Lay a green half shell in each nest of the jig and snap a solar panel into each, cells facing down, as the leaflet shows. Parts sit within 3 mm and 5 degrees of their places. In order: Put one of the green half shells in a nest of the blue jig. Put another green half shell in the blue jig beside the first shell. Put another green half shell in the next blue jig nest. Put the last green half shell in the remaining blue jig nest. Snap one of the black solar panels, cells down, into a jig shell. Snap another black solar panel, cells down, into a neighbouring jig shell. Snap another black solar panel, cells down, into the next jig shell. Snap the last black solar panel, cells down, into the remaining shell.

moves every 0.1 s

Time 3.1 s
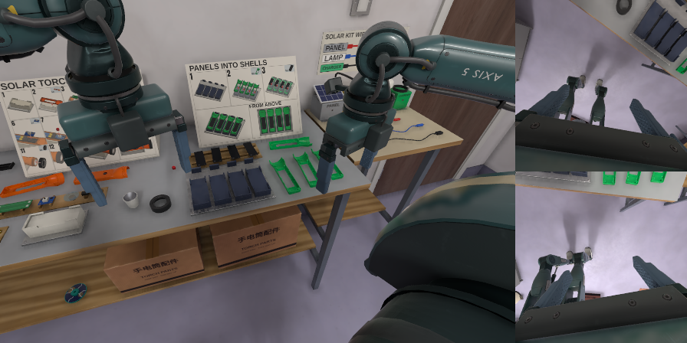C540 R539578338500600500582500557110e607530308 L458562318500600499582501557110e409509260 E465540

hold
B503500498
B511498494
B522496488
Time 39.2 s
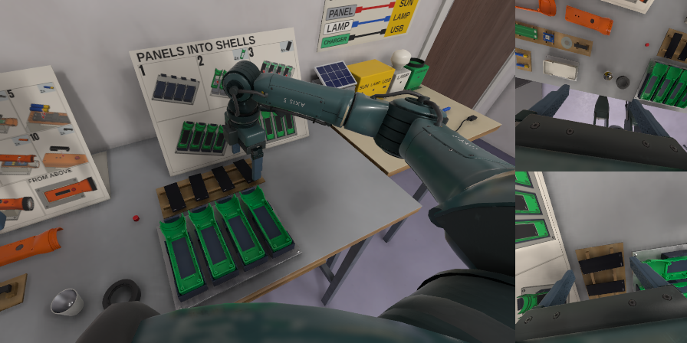C546 R491611365500600500550500413099e560561334 L412560282500600499590501545110e371517221 E474546

hold
hold
hold
R499506499
R497511499500499500500
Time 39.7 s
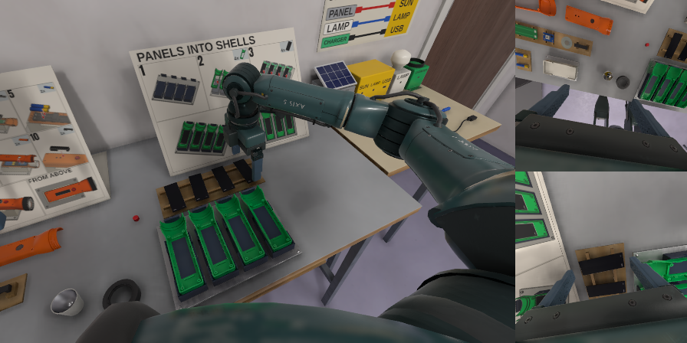C546 R491612365500600501550500413099e560561334 L412560282500600499589501545110e371517221 E474546

R497512500
R499510500
R500507500
R500504500500500500479
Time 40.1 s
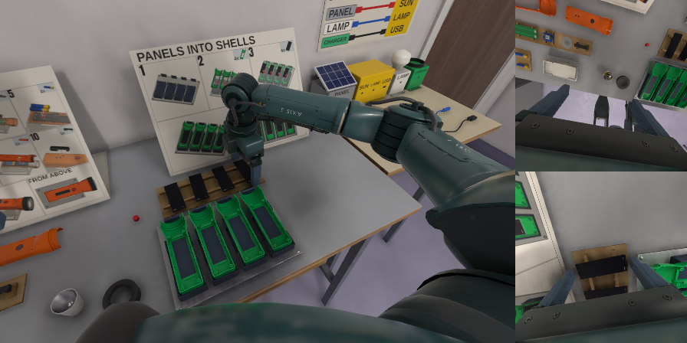C546 R490617364500600500551500414099e559563333 L412560282500600499589501545110e371517221 E474546

hold
R501501499
R501500499
hold
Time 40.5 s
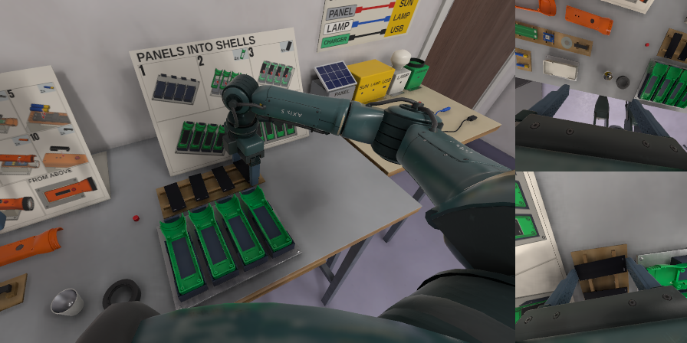C546 R490617364500600500551500414085e559563333 L412560282500600499589501545110e371517221 E474546

hold
R500500500500500500492
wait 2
R500488499
R501477496
R505472486500501500500
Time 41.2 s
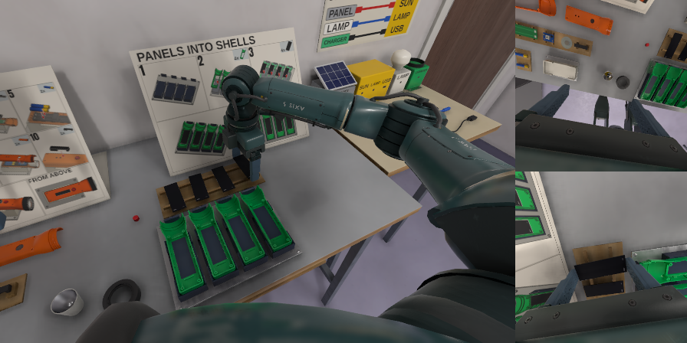C546 R491611363500600501550500414085e560561334 L412560282500600499589501545110e371517221 E474546

R509474473500502500500
R512484461500503500500
R513494453499503500500
R515500450499503500500
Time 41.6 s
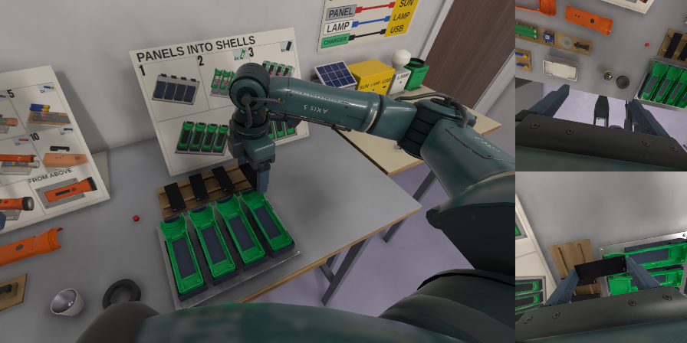C546 R496605345500600501547501412085e568560332 L412560282500600499590501545110e371517221 E474546

R516501450
R516501453499502500500
R513502459499502499500
R509507472499502499500
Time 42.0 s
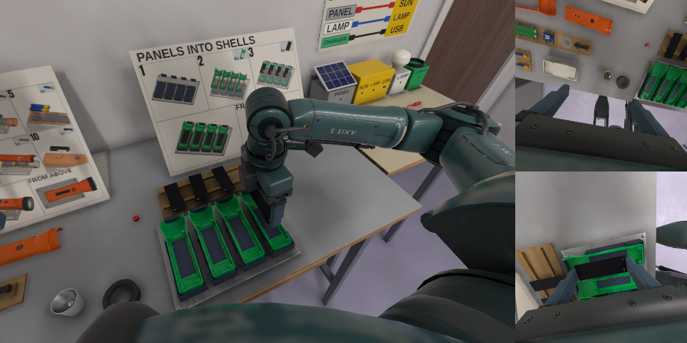C546 R502605326500600501544501410085e576562329 L412560282500600499589501545110e371517221 E474546

R505512485499501500500
R501511494
R500508498
R500504500
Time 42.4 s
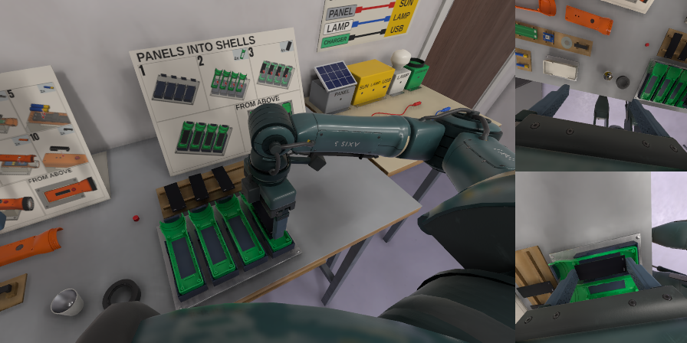C546 R503609324500600500544500410085e578563328 L412560282500600499589501545110e371517221 E474546

hold
hold
hold
R500504501
R500508502
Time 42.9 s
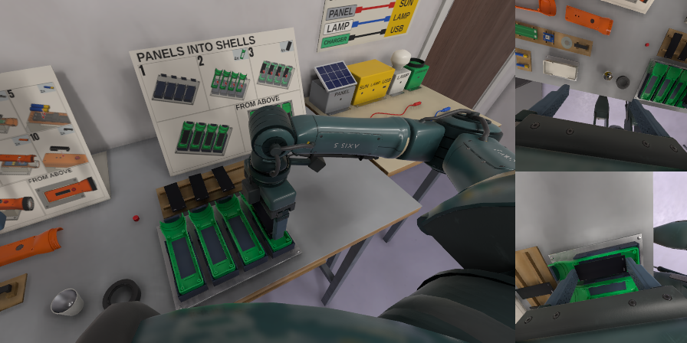C546 R503611324500600500544500410085e578564327 L412560282500600499589501545110e371517221 E474546

R500508501
R500506500
R500504500
hold
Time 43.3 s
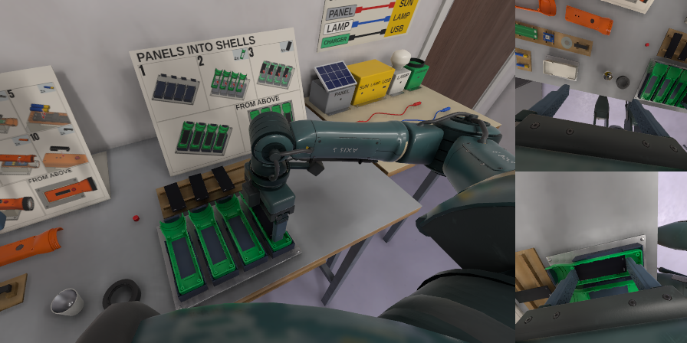C546 R503613324500600501544501410085e578565327 L412560282500600499589501545110e371517221 E474546

hold
R500501500499500500514
R500501500499500500504
R500501500
hold
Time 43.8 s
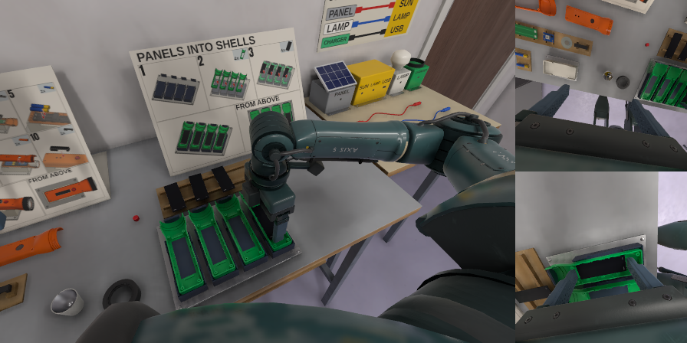C546 R503613324500600500544500410089e578565327 L412560282500600499590501545110e371517221 E474546

R500499500
R501497499
R501495499
R500496500
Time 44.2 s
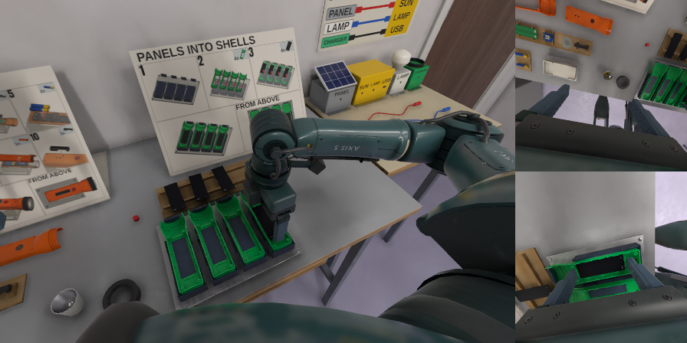C546 R503612324500600500544500410089e578564327 L412560282500600499589501545110e371517221 E474546

R500498500500500499471
R500500500
R500501500
R500502500
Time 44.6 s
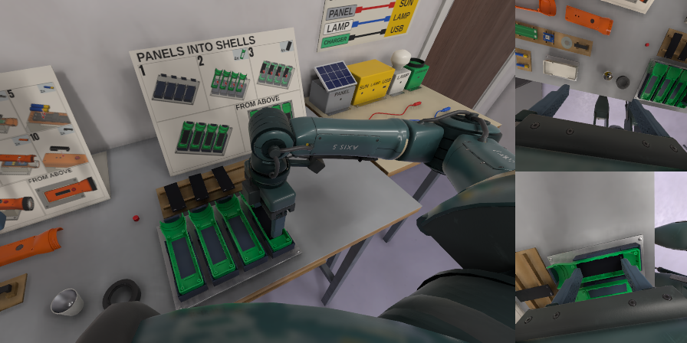C546 R503612324501600500544500410066e578564327 L412560282500600499589501545110e371517221 E474546

R500503500
R500504500
R501505500
R500506500
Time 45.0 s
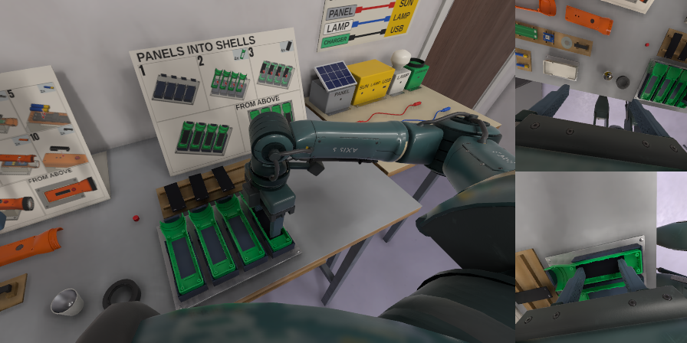C546 R503613324501600500544500410060e578565327 L412560282500600499590501545110e371517221 E474546

R500505500
R500505500
R500505500500500500500
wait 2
R500495501
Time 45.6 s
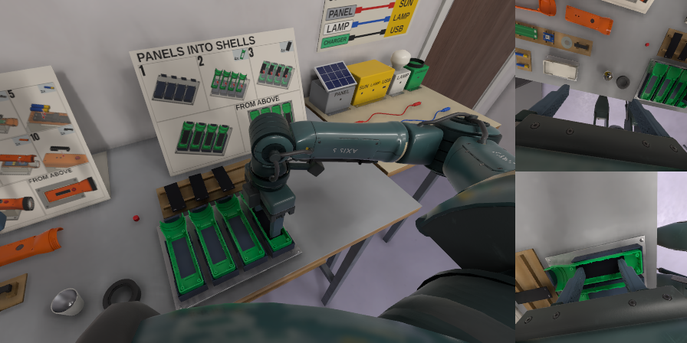C546 R503613324501600500544500410060e578565327 L412560282500600499590501545110e371517221 E474546

R498485503
R491480513
R482484524500499500539
R475491533
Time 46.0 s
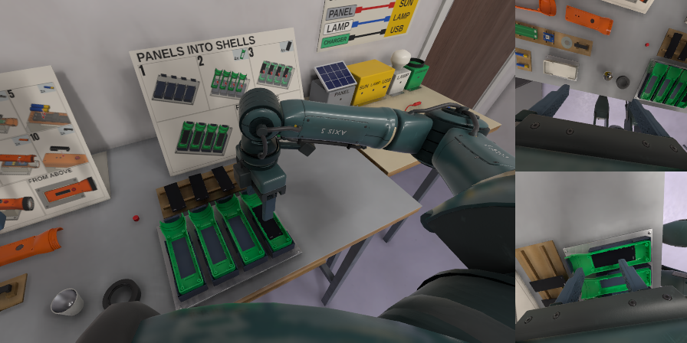C546 R498606332501600500544500410067e574563330 L412560282500600499589501545110e371517221 E474546

R471498537
R469500539
R468499539
R469501538501499501500
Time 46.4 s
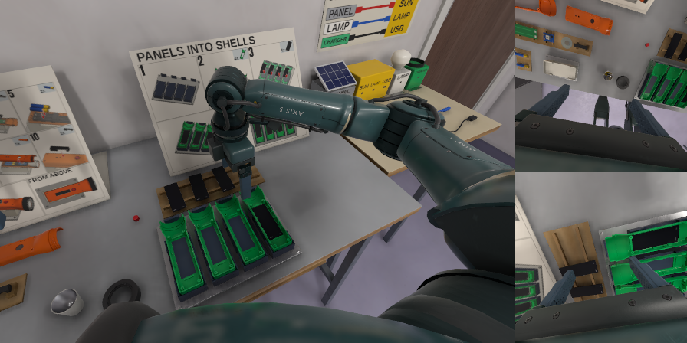C546 R484606349501600500545499411099e559562334 L412560282500600499589501545110e371517221 E474546

R472505535
R480510525
R489513514
R495511506
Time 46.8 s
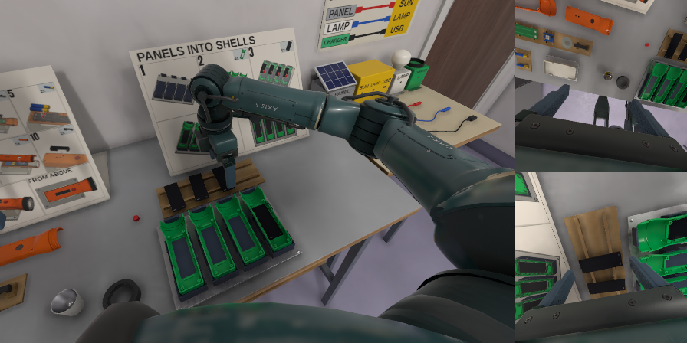C546 R477610358500600500545500411099e549561335 L412560282500600499590501545110e371517221 E474546

R498507502
R499503500
hold
hold
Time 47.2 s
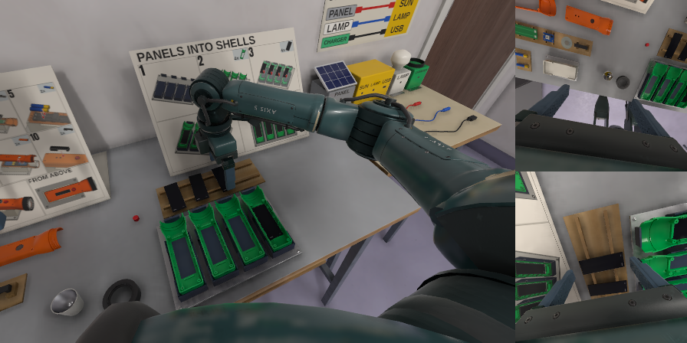C546 R476611358500600500545500411099e548562335 L412560282500600499590501545110e371517221 E474546

R499506500
R499511499
R499512499
R499510500
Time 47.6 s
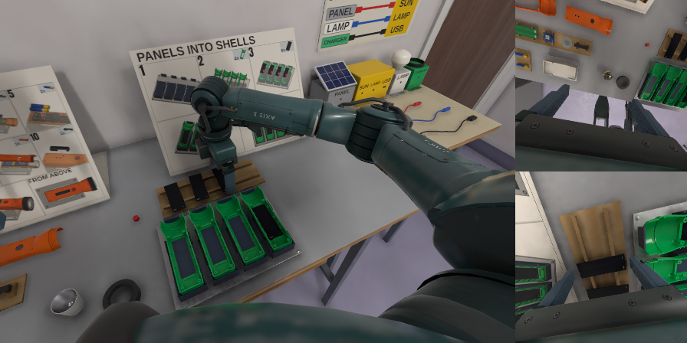C546 R476615358500600500545500411099e548564334 L412560282500600499589501545110e371517221 E474546

R499506500
R500503499500500500480
hold
R501501499
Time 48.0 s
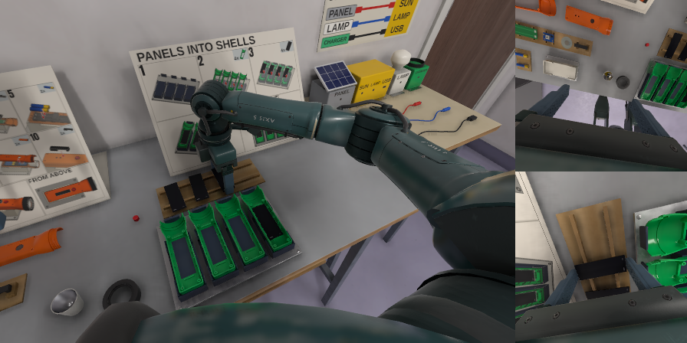C546 R476617357500600500545500411085e548564334 L412560282500600499589501545110e371517221 E474546

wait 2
R500500500500500500491
hold
R500498499
R500488498
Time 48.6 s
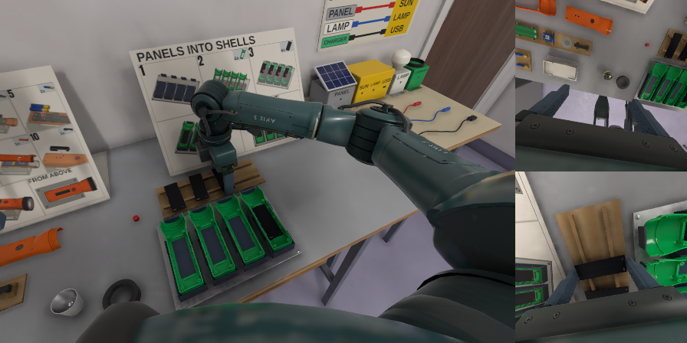C546 R476616357500600500545500411085e548564334 L412560282500600499589501545110e371517220 E474546

R501477496
R506472484
R511474471
R513485462
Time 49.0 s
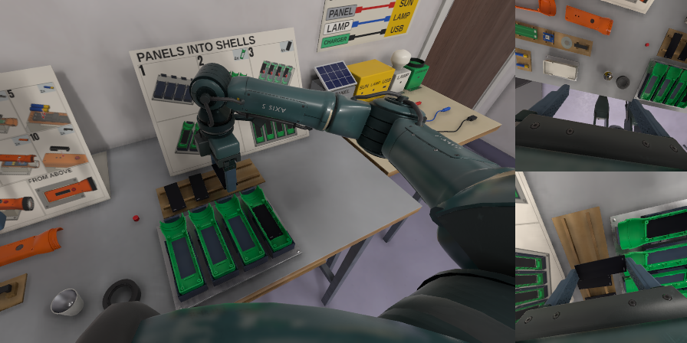C546 R479605348499600501545501411085e552561335 L412560282500600499590501545110e371517221 E474546

R514497456499501499500
R516503453
R517504454499501500500
R516503456
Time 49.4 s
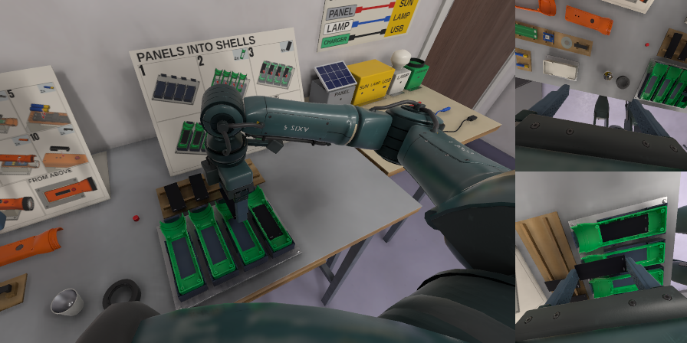C546 R486606328500600501544501410085e560564333 L412560282500600499590501545110e371517221 E474546

R514503459e510502497
R510508471e507496500
R505512484e504498500
R501511493 L500500500
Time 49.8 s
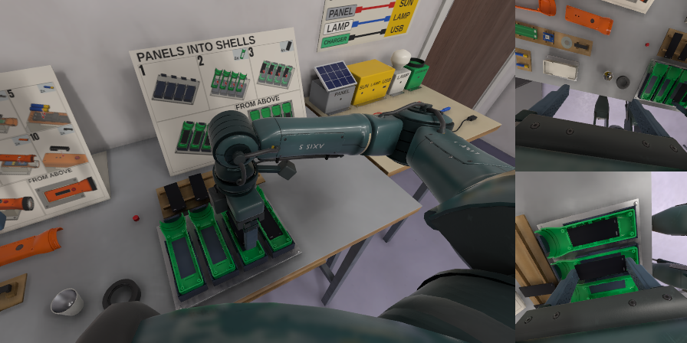C546 R490609317500600500544500410085e563564332 L412560282500600499589501545110e371517220 E474546

R500506498
R500503500
hold
hold
hold
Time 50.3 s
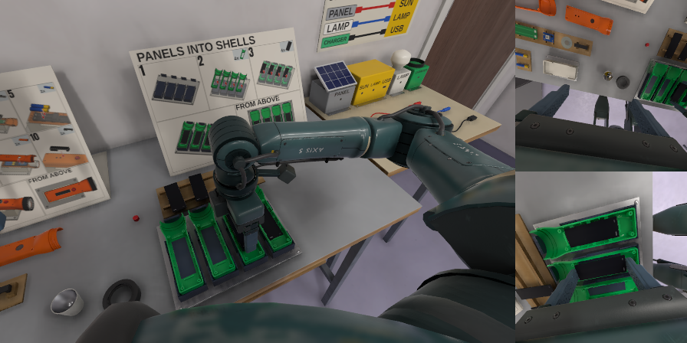C546 R490610317500600500544500410085e563564332 L412560282500600499590501545110e371517220 E474546

R500503500
R500507501
R500508501500501500500
R500506501
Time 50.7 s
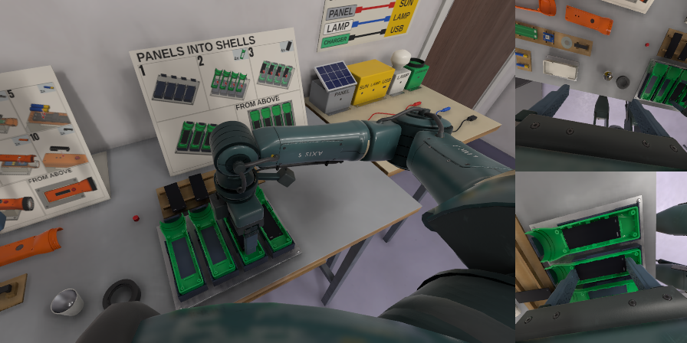C546 R490613318500600500543500410085e563565332 L412560282500600499589501545110e371517220 E474546

hold
R500502500
hold
hold
R500500500500500500500
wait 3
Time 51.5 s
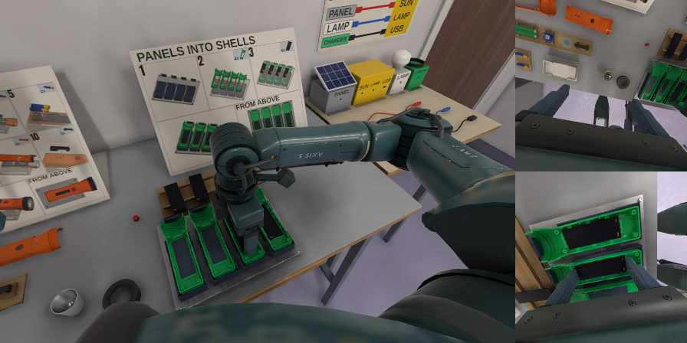C546 R490613318500600501543501410085e564565332 L412560282500600499589501545110e371517220 E474546

R500500500500500500514
R500500500500500500504
hold
hold
R500499500
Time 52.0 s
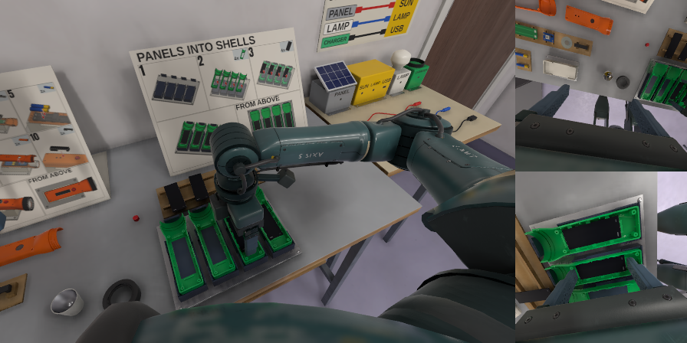C546 R490613318500600501543501410089e564565332 L412560282500600499589501545110e371517220 E474546

R500496501
R500494501500499499500
R501495501
R500498500499500500471
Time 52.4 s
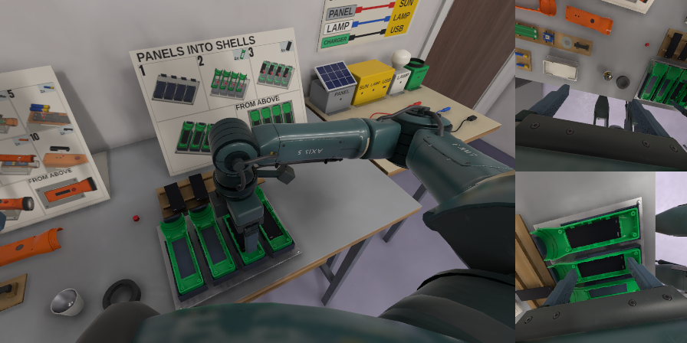C546 R490611318501600501544500410089e563565332 L412560282500600499589501545110e371517220 E474546

R500500500
R500502500500500500500
R500502500
R500503500
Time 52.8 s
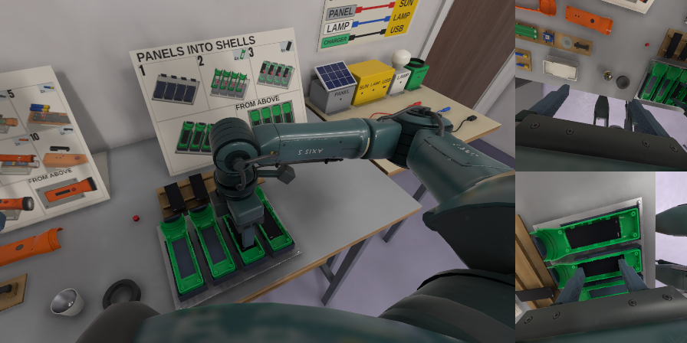C546 R490611318500600500544500410060e563565332 L412560282500600499590501545110e371517220 E474546

R500504501
R500504501
R500505500
R500505500
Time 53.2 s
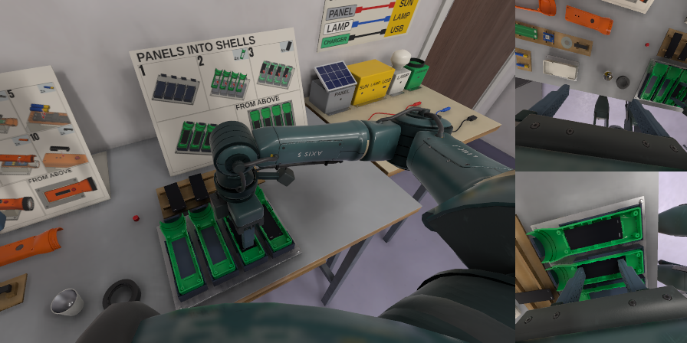C546 R490613318500600500544500410060e563565332 L412560282500600499590501545110e371517221 E474546

hold
hold
R500493499
R499483501
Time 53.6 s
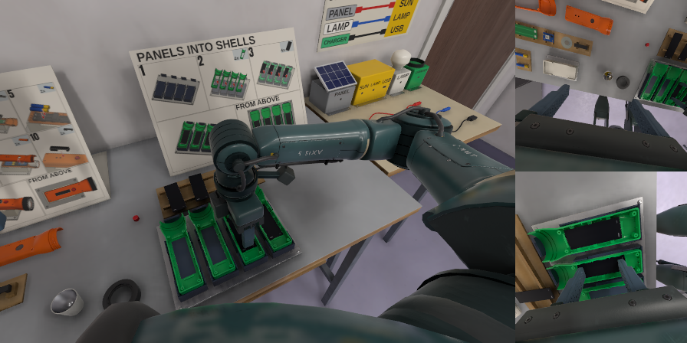C546 R490611318500600500544500410060e563565332 L412560282500600499590501545110e371517220 E474546

R489480511
R479484523500501500539
R472491533500502500500
R470497538500502500500
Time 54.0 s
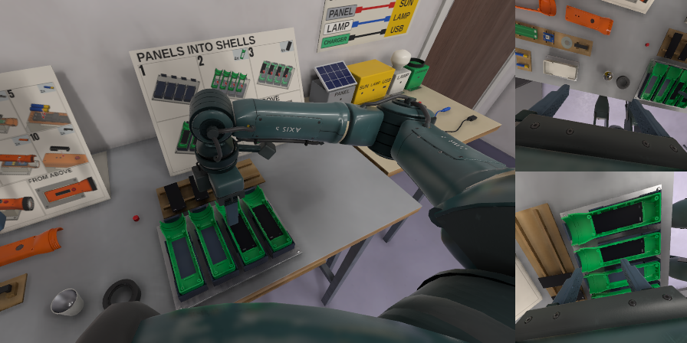C546 R480605329501600500542500409073e556562334 L412560282500600499589501545110e371517220 E474546

R470499538
R470500537501502501500
R470502536
R471504534501502500500
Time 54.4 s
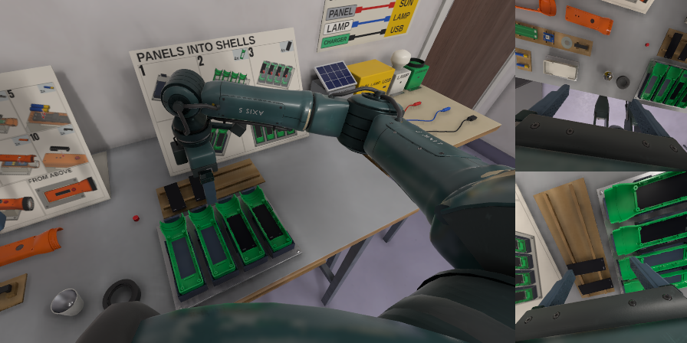C546 R467606345500600500540500408099e543559335 L412560282500600499589501545110e371517220 E474546

R479509525
R488514515
R495513507
R498508503
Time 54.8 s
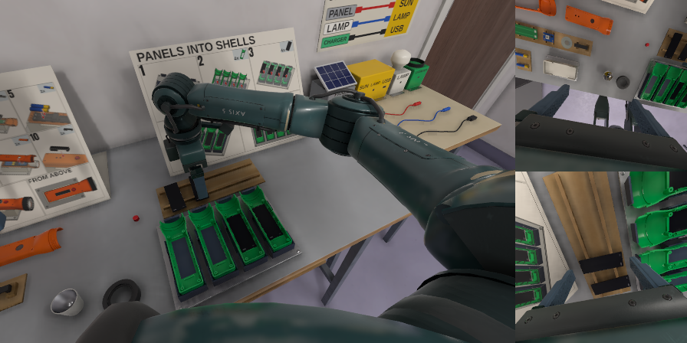C546 R463611351501600500539500408099e536560334 L412560282500600499590501545110e371517220 E474546

hold
hold
hold
R499506500
R498511499
